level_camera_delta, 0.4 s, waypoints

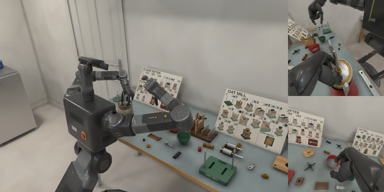R 60 729 1314, -17 94 29, 86 0 50, 18, tips 15 24 124, 15 70 126, 6 43 74, -10 40 66, -21 39 59. L -189 830 1507, -30 89 -35, -74 1 67, 23, tips 15 -20 125, 15 -73 125, 6 -43 74, -10 -40 66, -21 -39 59. Base. Camera 991, -3 46 89, 100 6 0

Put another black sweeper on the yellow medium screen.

R500500500500500500501i500499499m500500500r500500499l500500500 L522481524500500500501t500500500i500500500m500500500r500500499l500500500 B500500500
